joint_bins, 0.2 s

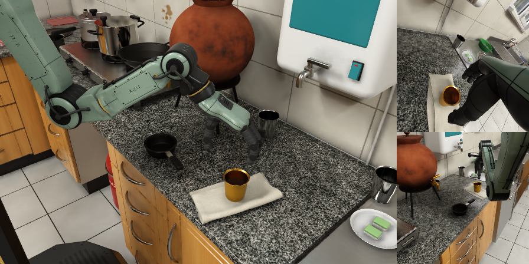R joints 52 16 107 -2 -86 3, 446 -446 168, 0 0 -100, 57 -82 0, 96, tips 19 -1 148, 28 113 150, 5 113 150, -16 114 145. Torso joints 763. Camera -60 -937 679, 53 65 -55, 77 -63 0

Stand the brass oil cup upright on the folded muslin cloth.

done
